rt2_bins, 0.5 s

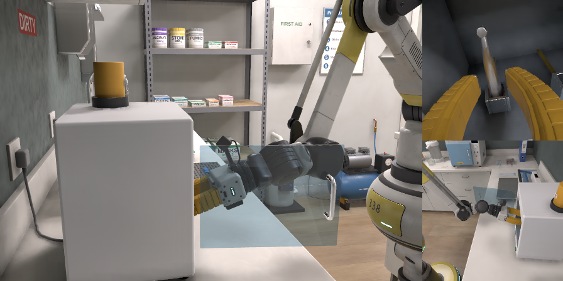R 787 171 110, 95 0 -31, 0 -100 0, 35. Camera 836 857 399, -21 -95 -22, -98 22 0

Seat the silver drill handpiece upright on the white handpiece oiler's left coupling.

0 85 127 142 128 128 128 177
